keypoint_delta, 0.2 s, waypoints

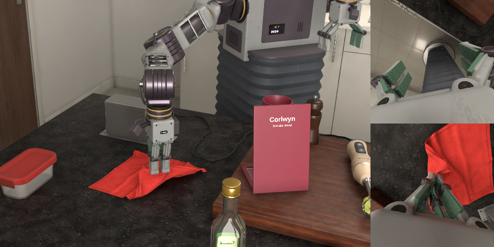R -54 693 1250, 0 100 0, -32 0 95, 2. L 506 491 1685, 0 100 0, -92 0 -39, 112. Camera 761, 1 41 91, 100 -2 0

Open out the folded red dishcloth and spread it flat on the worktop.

R512500482499500498494501485 L500500500500500500500500500
